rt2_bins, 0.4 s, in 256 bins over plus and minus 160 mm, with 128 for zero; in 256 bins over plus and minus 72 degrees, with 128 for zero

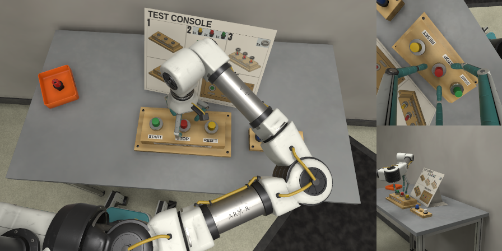R 434 -238 99, 0 1 -100, -42 91 1, 73, tips 0 -43 199, 37 21 200, -37 22 200. Base. Camera 116 -313 871, 37 7 -93, 17 -98 0

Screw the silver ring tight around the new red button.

0 114 126 183 128 128 128 147 128 128 128 128 128 128 128 128 128 128 128 128
